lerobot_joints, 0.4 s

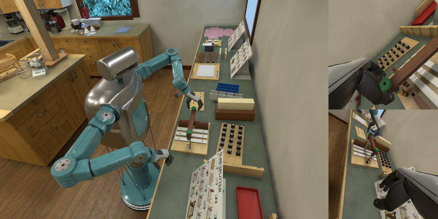R joints 66 95 -62 132 96 -51 -8, 358 -309 1075, 0 0 -100, 71 70 0, 33, tips 15 23 124, 22 70 125, 4 71 125. L joints 109 55 -113 130 52 -68 85, 445 203 1039, -2 -1 -100, -100 2 2, 50, tips 15 -14 124, 21 -79 126, 4 -79 125. Torso joints 368. Base. Camera 582 -832 1893, -25 73 -63, 96 25 -9
{"right_j1.pos": 65.8, "right_j2.pos": 94.6, "right_j3.pos": -61.8, "right_j4.pos": 132.1, "right_j5.pos": 96.3, "right_j6.pos": -51.1, "right_j7.pos": -8.5, "right_grip.pos": 34, "right_thumb_x.pos": 14.9, "right_thumb_y.pos": 22.8, "right_thumb_z.pos": 124.3, "right_index_x.pos": 21.5, "right_index_y.pos": 70.4, "right_index_z.pos": 125.1, "right_middle_x.pos": 4.1, "right_middle_y.pos": 70.8, "right_middle_z.pos": 125.1, "left_j1.pos": 108.9, "left_j2.pos": 55.1, "left_j3.pos": -113.3, "left_j4.pos": 130.2, "left_j5.pos": 51.8, "left_j6.pos": -68.1, "left_j7.pos": 84.7, "left_grip.pos": 52, "left_thumb_x.pos": 14.8, "left_thumb_y.pos": -14.2, "left_thumb_z.pos": 124.1, "left_index_x.pos": 21.0, "left_index_y.pos": -79.4, "left_index_z.pos": 125.7, "left_middle_x.pos": 3.9, "left_middle_y.pos": -79.4, "left_middle_z.pos": 125.1, "t1.pos": 367.7, "forward.pos": 0.0, "left.pos": 0.0, "turn_left.pos": 0.0}

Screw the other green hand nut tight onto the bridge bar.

{"right_j1.pos": 66.9, "right_j2.pos": 94.5, "right_j3.pos": -62.9, "right_j4.pos": 132.1, "right_j5.pos": 96.2, "right_j6.pos": -51.1, "right_j7.pos": -8.5, "right_grip.pos": 34, "right_thumb_x.pos": 14.7, "right_thumb_y.pos": 23.0, "right_thumb_z.pos": 123.9, "right_index_x.pos": 21.6, "right_index_y.pos": 69.6, "right_index_z.pos": 125.6, "right_middle_x.pos": 3.9, "right_middle_y.pos": 70.7, "right_middle_z.pos": 124.7, "left_j1.pos": 104.9, "left_j2.pos": 37.4, "left_j3.pos": -108.0, "left_j4.pos": 120.7, "left_j5.pos": 64.1, "left_j6.pos": -99.8, "left_j7.pos": 130.5, "left_grip.pos": 52, "left_thumb_x.pos": 14.7, "left_thumb_y.pos": -14.0, "left_thumb_z.pos": 124.1, "left_index_x.pos": 21.0, "left_index_y.pos": -79.6, "left_index_z.pos": 125.7, "left_middle_x.pos": 3.9, "left_middle_y.pos": -79.3, "left_middle_z.pos": 125.1, "t1.pos": 367.5, "forward.pos": -0.1, "left.pos": 0.0, "turn_left.pos": 0.0}
